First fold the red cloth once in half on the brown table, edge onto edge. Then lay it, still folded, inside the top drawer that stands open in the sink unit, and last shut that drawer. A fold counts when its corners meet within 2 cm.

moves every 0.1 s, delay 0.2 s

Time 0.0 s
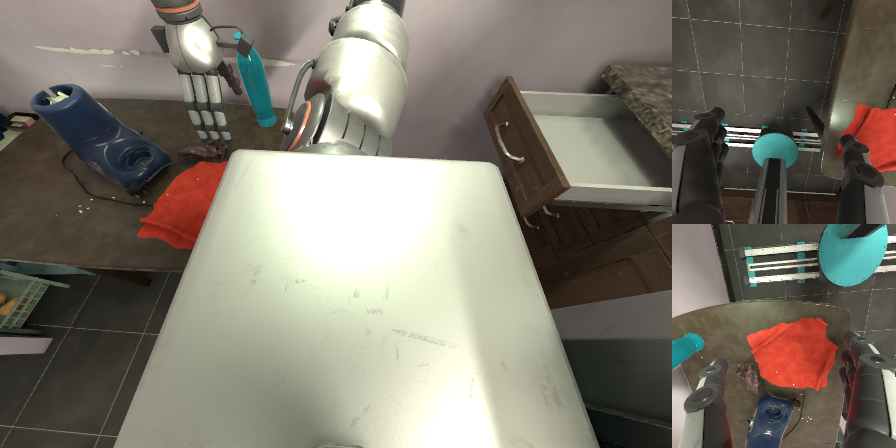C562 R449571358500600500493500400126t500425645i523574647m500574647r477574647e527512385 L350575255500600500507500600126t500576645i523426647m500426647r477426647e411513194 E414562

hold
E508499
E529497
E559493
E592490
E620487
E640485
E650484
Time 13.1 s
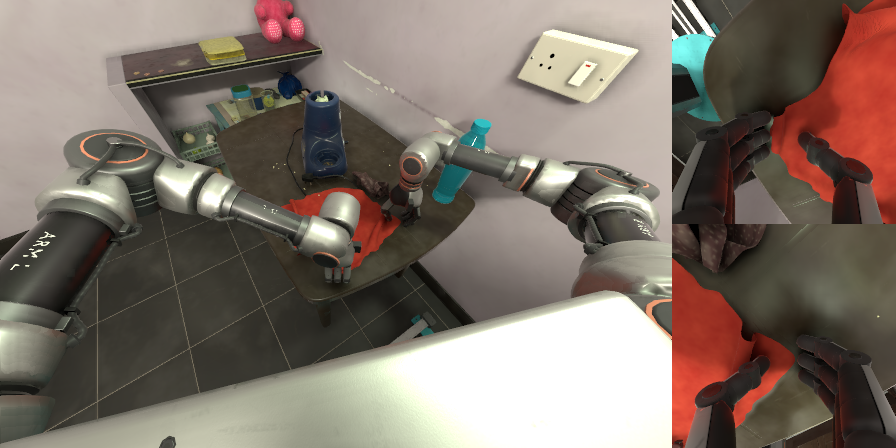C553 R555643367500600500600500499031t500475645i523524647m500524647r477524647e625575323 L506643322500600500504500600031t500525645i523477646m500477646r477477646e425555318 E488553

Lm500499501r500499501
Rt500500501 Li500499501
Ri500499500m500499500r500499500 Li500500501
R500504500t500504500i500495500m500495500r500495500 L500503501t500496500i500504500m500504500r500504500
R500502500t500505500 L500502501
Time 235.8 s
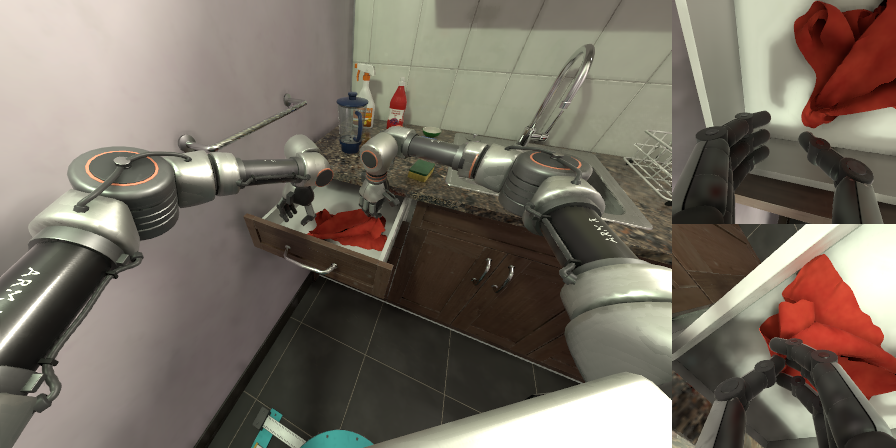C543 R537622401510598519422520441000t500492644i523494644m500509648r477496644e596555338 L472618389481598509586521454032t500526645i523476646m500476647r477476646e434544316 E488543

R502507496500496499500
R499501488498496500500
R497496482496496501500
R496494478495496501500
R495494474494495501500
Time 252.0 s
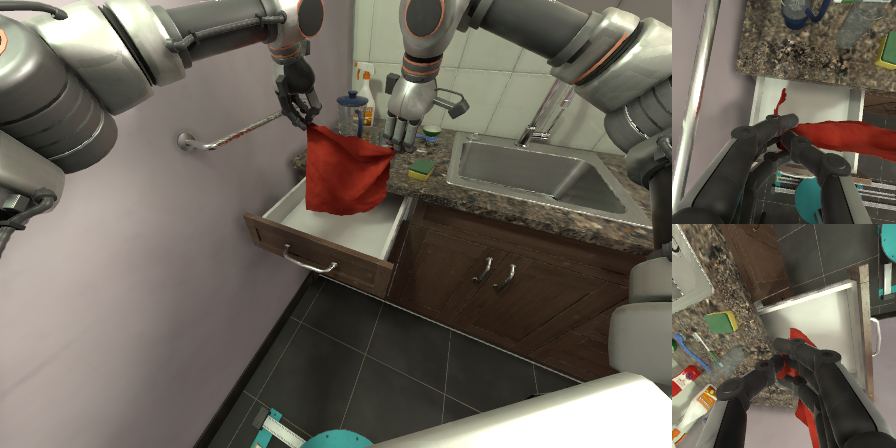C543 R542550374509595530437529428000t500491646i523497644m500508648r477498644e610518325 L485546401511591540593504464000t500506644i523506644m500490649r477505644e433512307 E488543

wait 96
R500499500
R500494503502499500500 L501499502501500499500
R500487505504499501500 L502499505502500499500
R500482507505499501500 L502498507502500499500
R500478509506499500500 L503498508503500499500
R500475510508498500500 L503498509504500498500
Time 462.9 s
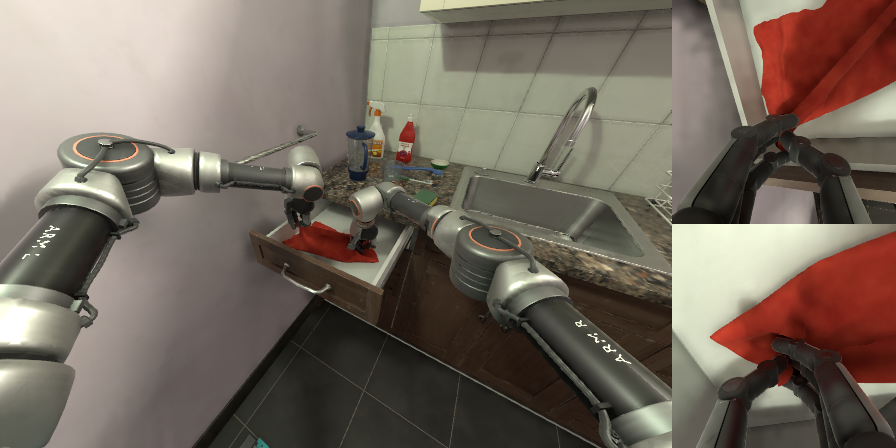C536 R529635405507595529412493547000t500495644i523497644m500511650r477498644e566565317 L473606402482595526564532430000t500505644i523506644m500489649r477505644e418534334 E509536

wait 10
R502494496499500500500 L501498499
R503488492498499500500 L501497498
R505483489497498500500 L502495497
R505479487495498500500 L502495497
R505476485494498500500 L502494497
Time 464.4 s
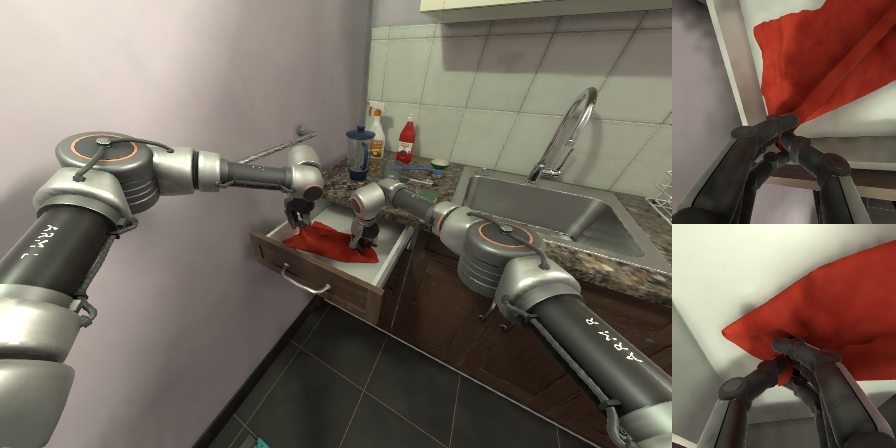C536 R530630402507596527411494545000t500495644i523497644m500511650r477498644e572562318 L474605401482595527564532430000t500505644i523506644m500489649r477505644e418534334 E509536

R505476484494498500500 L502494496
R505475482495498500500 L502494496
R504475481495497500500 L501495497
R502475480494497500500 L500495497
R501476480494497501500 L500494496
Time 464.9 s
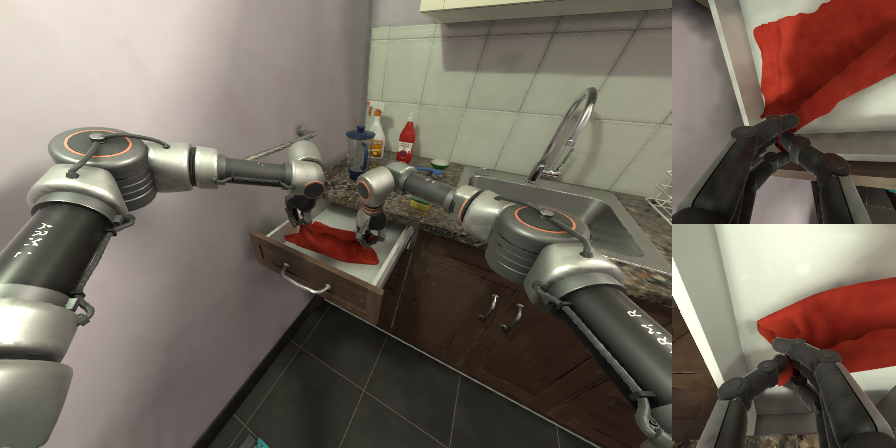C536 R533617392506598519409498542000t500495644i523497644m500511650r477498644e581554317 L475602400482595527564532430000t500505644i523506644m500489649r477505644e418532333 E509536

R500476479494497501500e512484497 L499494496e499492498
R500476478494497501500 L499495497
R498478477494496501500 L500495497
R498481478494497501500 L500496497
R497487479494498501500 L500496497
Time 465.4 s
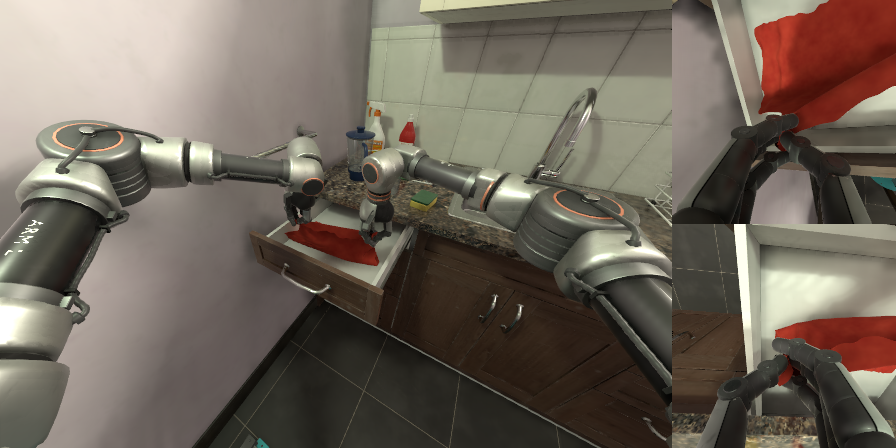C536 R533605382504599510407500537000t500495644i523497644m500511650r477498644e587547316 L475600398482595527564532430000t500505644i523506644m500489649r477505644e417530333 E509536

R495494479494498501500 L499497498499499500500
R494502479494499501500 L500498498
R493508479494500501500 L500499498
R492511481494500501500 L500500498
R492513482495500501500 L499501498500499500500
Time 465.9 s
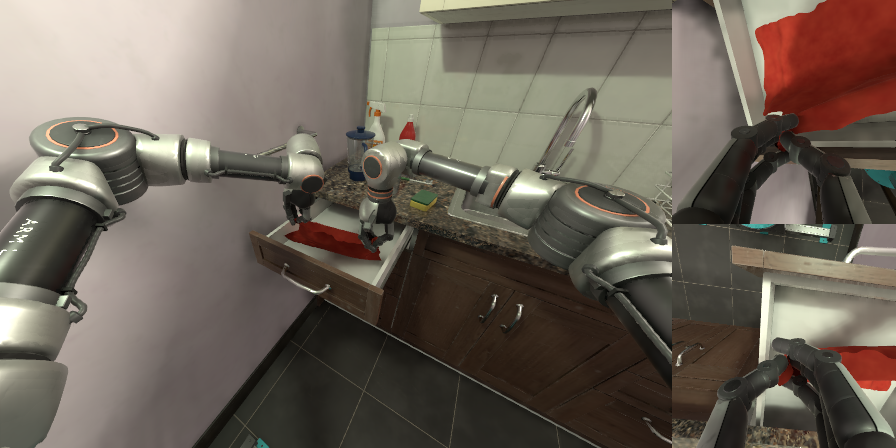C536 R530602369502600499406502534000t500495644i523497644m500511650r477498644e592546315 L475598396482595526564531430000t500505644i523506644m500489649r477505644e416528332 E509536

R492515484495501500500 L499502497
R493516488495501499500 L499503497
R493516492495502499500 L499505498
R494516495496502499500 L498506499
R496515498497503498500 L498506499
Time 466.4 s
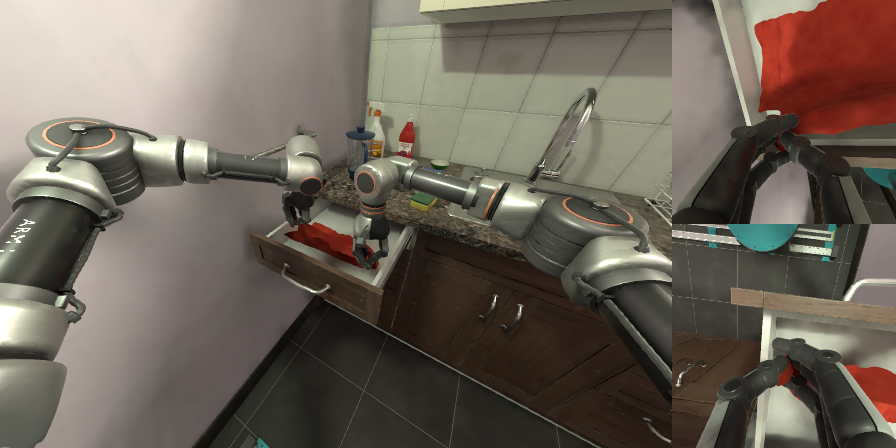C536 R526610361502599490406505535000t500495644i523497644m500511650r477498644e590551316 L474599395481595526565531431000t500505644i523506644m500489649r477505644e415529332 E509536

R497514501497503498500 L499505500500499500500
R498513504498503498500 L499505500
R499512505498503498500 L499505500500499500500
R499510505499503498500 L499504500
R499508504499502498500 L500503500
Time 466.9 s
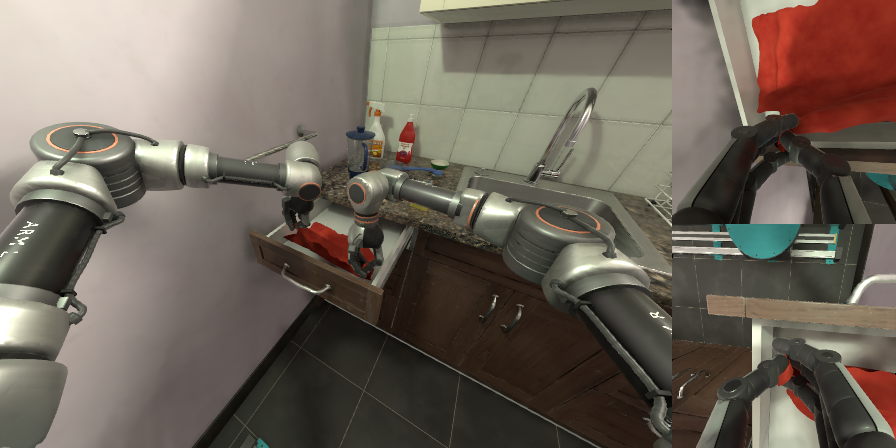C536 R525618362505599485409511540000t500495644i523497644m500511650r477498644e585555317 L473602395481595525566531431000t500505644i523506644m500489649r477505644e415530332 E509536

R500504503 L500502500
R500501501
R500500500
hold
hold
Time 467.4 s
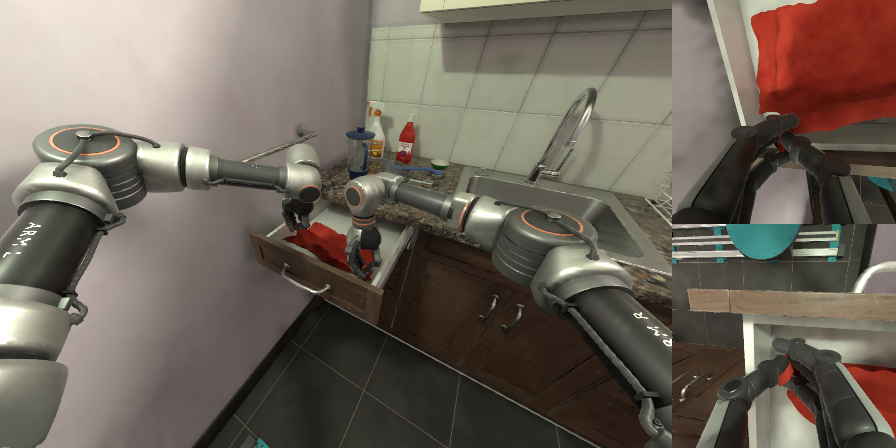C536 R524620363506598484410513541000t500495644i523497644m500511650r477498644e582556317 L473603395481595525566531431000t500505644i523506644m500489649r477505644e415531332 E509536

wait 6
R501501504500496500500
R502502507500491501500 L499501500
R502503510500487502500 L499502501
R503504512500484502500
R504505513500482502500 L500501501
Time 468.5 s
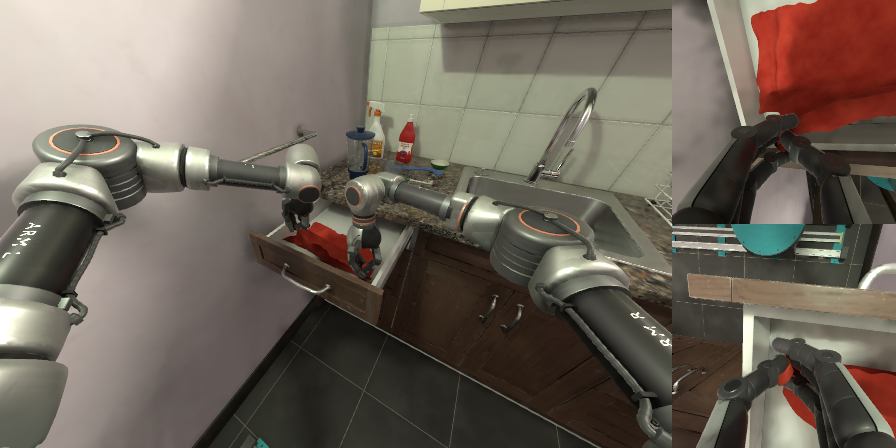C536 R525621365507599485405511530000t500496644i523497644m500511650r477498644e581557317 L473603395481595525566531431000t500505644i523506644m500489649r477505644e415531332 E509536

R503506513500481502500 L500502500
R503507512501481502500
R504508511501481502500 L500502500
R504509511501481502500 L501502500
R503510510501481502500 L502501500
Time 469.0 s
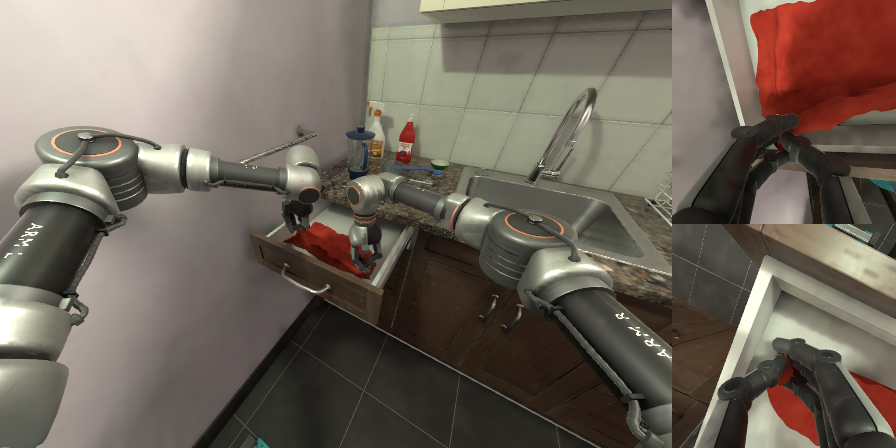C536 R527624372508599487400507495000t500496644i523497644m500511650r477498644e577558317 L473604395481595525566531431000t500505644i523506644m500489649r477505644e415532332 E509536

R503510509502481502500 L502501500
R504510509502481502500 L502501500
R504510509502482501500 L503501499
R503511508502483501500 L503501499
R503509506502486501500 L502501500
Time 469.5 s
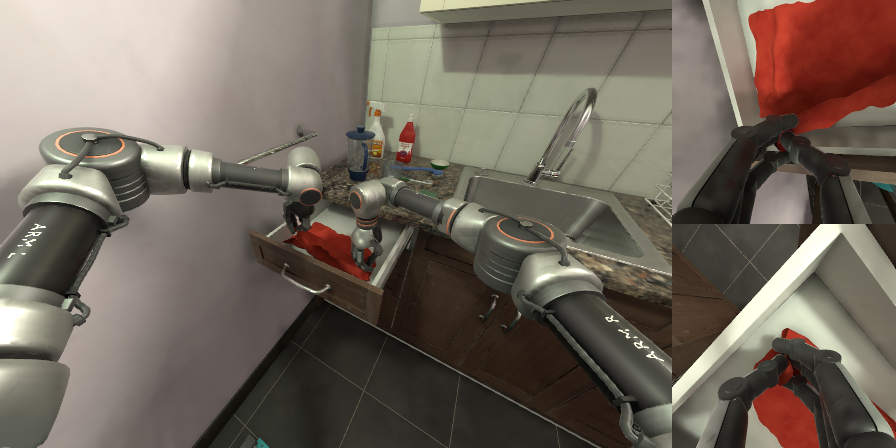C536 R529630378508599492408504460000t500496644i523497644m500511650r477498644e575561317 L474605395481595525566531432000t500505644i523506644m500489649r477505644e416532333 E509536

R503507505501490501500 L502501500
R501503503501494501500
R500501501
hold
hold
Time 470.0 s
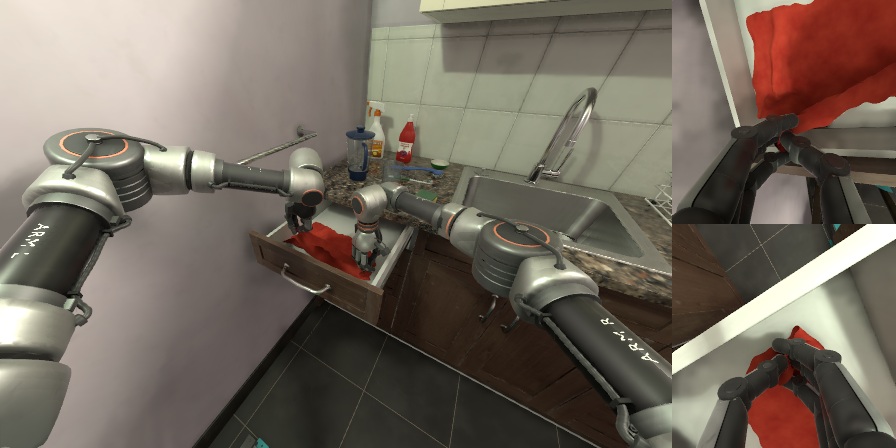C536 R530633380507600496416504446000t500496644i523497644m500511650r477498644e576562317 L475605395481595525566531431000t500505644i523506644m500489649r477505644e416532333 E509536

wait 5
R501501502
R502502505 L501501501
R502503507501500500500 L503501503
R503503508502500500500 L503501505
R502503506502500501500 L504501508501502500500
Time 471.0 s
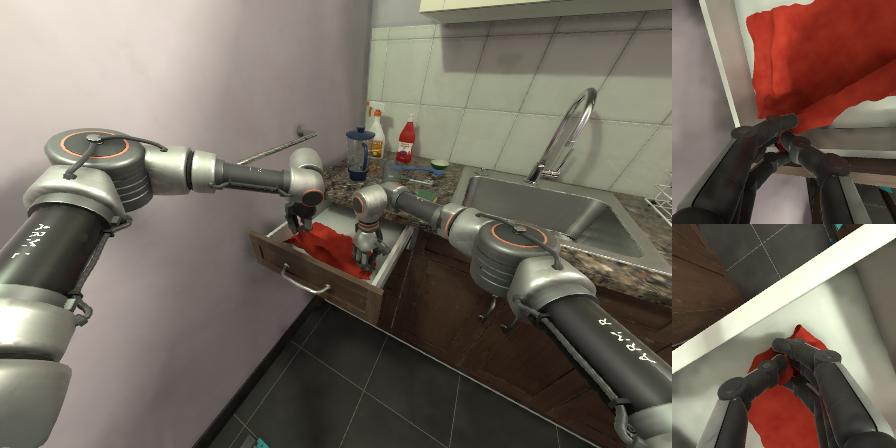C536 R531633382507600496416504446000t500496644i523497644m500511650r477498644e575563317 L476606395481595525566531432000t500505644i523506644m500489649r477505644e417533333 E509536

R502503505 L505500511502503500500
R501503503501500501500 L506500514502504500500
R500503502 L506501516502504500500e509501502
R501503501 L506502518502505500500e511502503
L506502519502506500500e511503503
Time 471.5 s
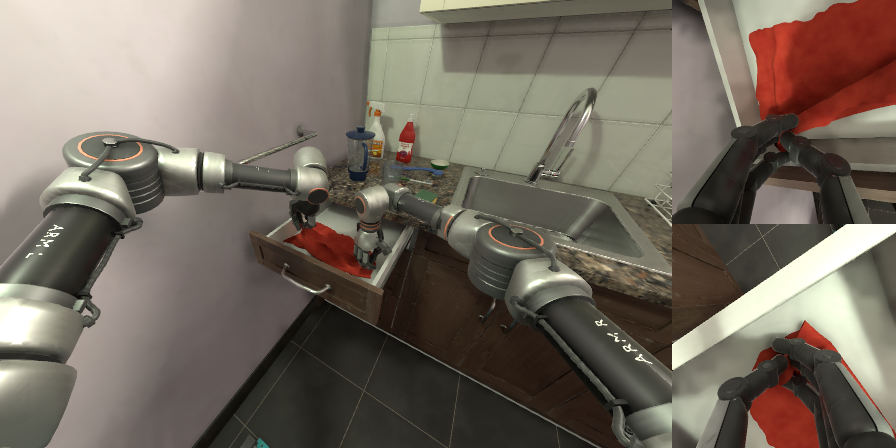C536 R531635384506600498416504446000t500496644i523497644m500511650r477498644e574564317 L478606401482594528562533429000t500505644i523506644m500489649r477505644e420534334 E509536

R500501500 L506503518502507501500e510506503
L506504516502507501500e509507503
L505504514502505501500
L503502511502504501500
L502501506
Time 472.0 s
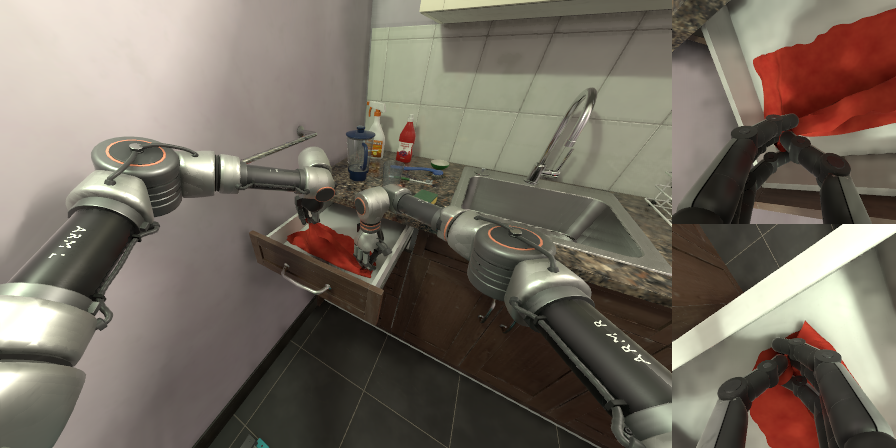C536 R532635384506600498416504446000t500496644i523497644m500511650r477498644e574564317 L482608411485593533553536423000t500505644i523506644m500489649r477505644e427537336 E509536

hold
hold
hold
hold
hold
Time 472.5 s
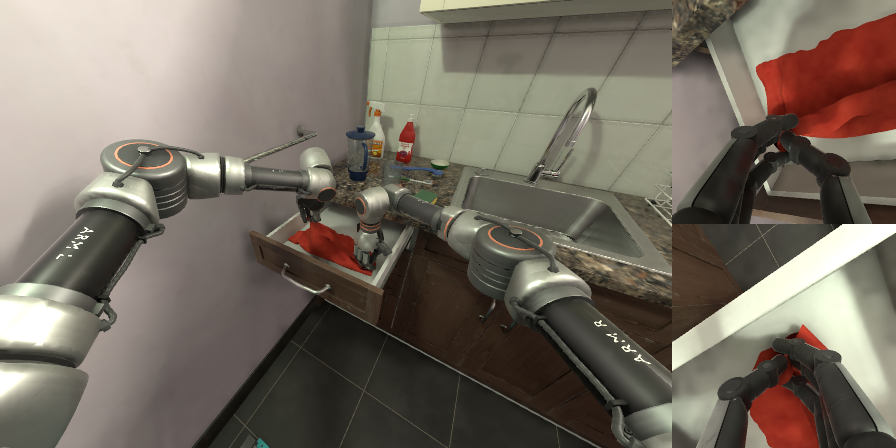C536 R532635384506600498416504446000t500496644i523497644m500511650r477498644e574564317 L482608413485593534551537423000t500505644i523506644m500489649r477505644e428538337 E509536

hold
hold
hold
hold
hold
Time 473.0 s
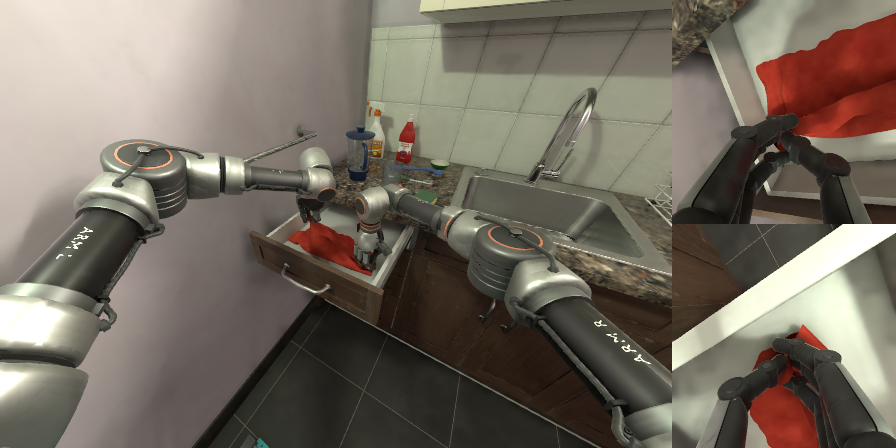C536 R532635384506600498416504446000t500496644i523497644m500511650r477498644e574564317 L482608413485593534551537423000t500505644i523506644m500489649r477505644e428538337 E509536

hold
hold
R500498500t500504497i500506502m500489495r500505501
R500497500t500488500i500520503m500504497r500516502
R500497500t500478501i500526503m500517497r500530503
R500497500t500475502i500528502r500526502
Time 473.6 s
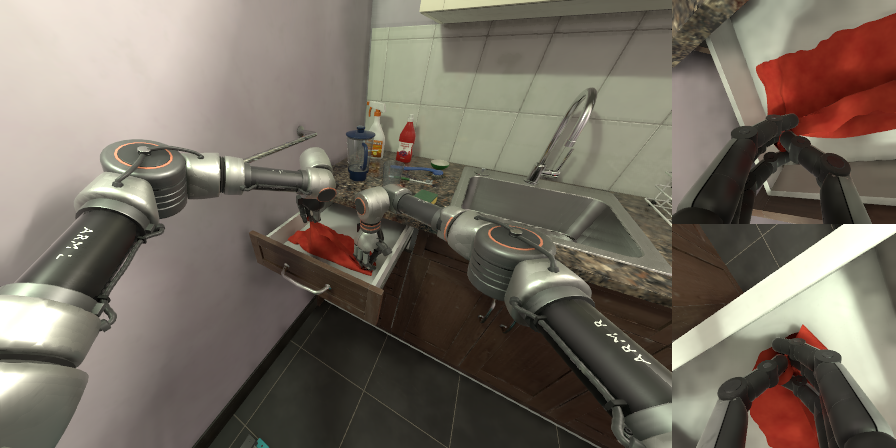C536 R532635384506600498416504446000t500495644i523499644m500511650r477500644e574564317 L482608413485593534551537423000t500505644i523506644m500489649r477505644e428537337 E509536

Rt500478501i500520500m500516499r500520501
R501498501t500487500m500509499
R501498502
R501497503i500502500
R501496504t500499500
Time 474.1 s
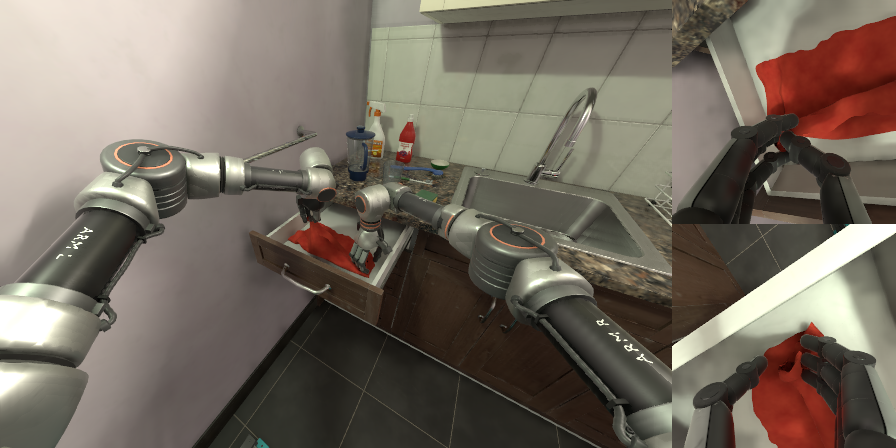C536 R532634385506600498416504446042t500469645i523529646m500529647r477529647e574563317 L482608413485593534551537423000t500505644i523506644m500489649r477505644e428537337 E509536

R501495506
R502495506
R502494506501500500500
R501493506502500500500
R501491506503500500500
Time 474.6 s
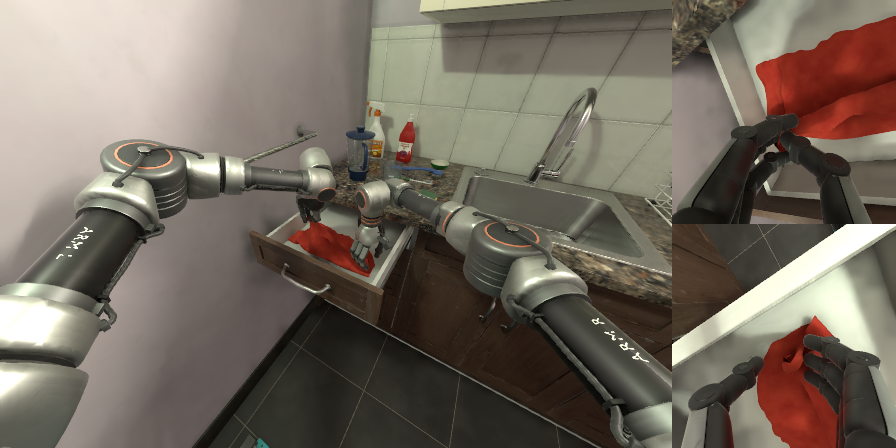C536 R532632387506600498416504446045t500468645i523530646m500530646r477530647e572563317 L482608413485593534551537423000t500505644i523506644m500489649r477505644e428537337 E509536

R502488506504500499500
R502484505503500499500
R501481504502500499500
R500479503
R499480501501500500500
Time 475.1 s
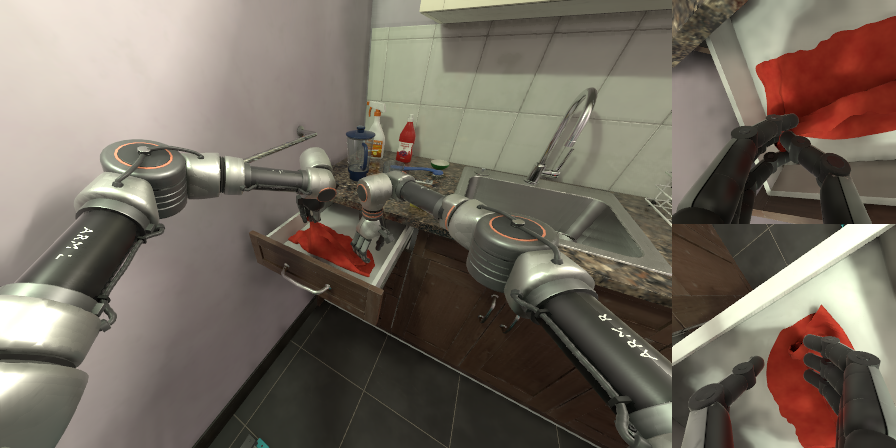C536 R533626390507600503416507446045t500468645i523530646m500530646r477530647e573559318 L482608413485593534551537423000t500505644i523506644m500489649r477505644e428537337 E509536

R499483501501500500500
R500487500501500499500
R500493500
hold
R499500500
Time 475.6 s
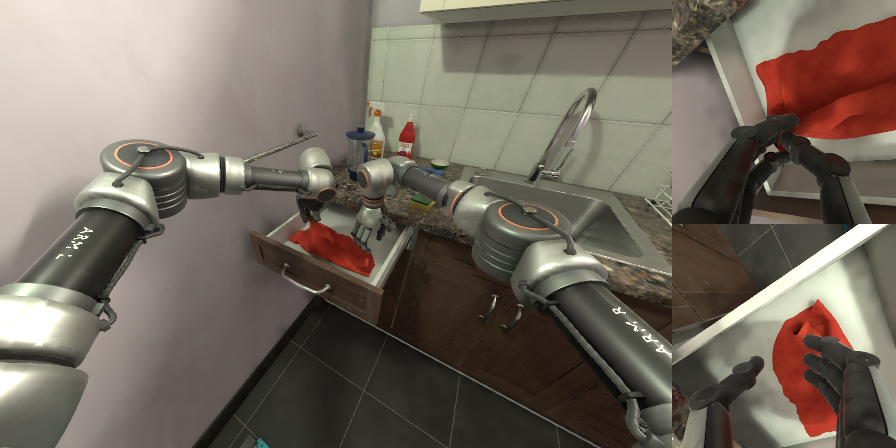C536 R533615391508600506416510447045t500468645i523530646m500530646r477530647e573553318 L482608413485593534551537423000t500505644i523506644m500489649r477505644e428538337 E509536

hold
hold
hold
R499503498499496501500t500505500i500495500m500495500r500495500
R498507495498492502500
R496511492498488502500t500505500
